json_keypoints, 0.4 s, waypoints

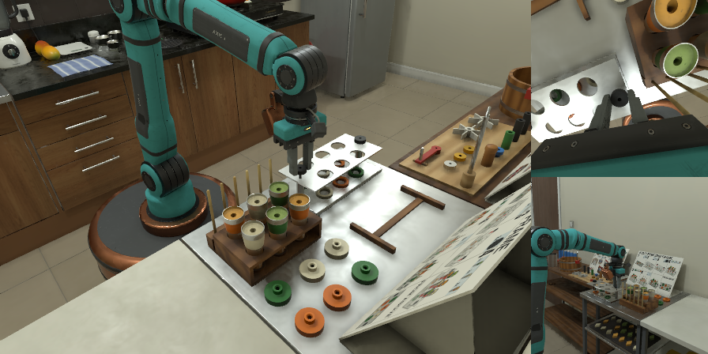R 666 -109 103, 0 0 -100, -42 -91 0, 29. Camera 997 -751 570, -46 69 -56, 85 52 -5
{"arm": {"points": [666.6, -108.3, 222.5, 676.7, -86.3, 102.5, 656.1, -130.7, 102.6]}}

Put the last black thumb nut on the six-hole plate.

{"arm": {"points": [666.4, -108.0, 219.5, 670.4, -99.1, 99.5, 661.9, -117.5, 99.5]}}
